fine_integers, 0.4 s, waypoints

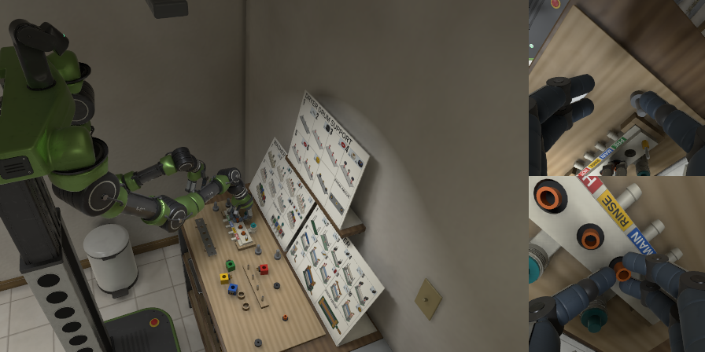R 591 84 53, -10 10 -99, -81 57 14, 3, tips 0 -9 143, 12 13 146, -12 9 146. L 459 235 124, 0 -1 -100, 82 57 0, 39, tips 0 29 146, 12 -27 146, -12 -27 146. Base. Camera 172 -1090 1353, 31 70 -65, 92 -38 4
59073,8389,5321,14201,-27412,-2101,326,0,-923,14259,1152,1346,14614,-1151,880,14601,45913,23515,12407,14544,27785,-50,3875,0,2861,14552,1151,-2724,14648,-1151,-2724,14648,0,0,0

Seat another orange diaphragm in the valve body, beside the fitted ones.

58959,8463,5096,14199,-27390,-2143,2691,0,-2501,14582,1152,1946,14633,-1151,2016,14601,45903,23546,12416,14546,27786,-52,3901,0,2901,14598,1152,-2757,14655,-1151,-2757,14655,10,14,2
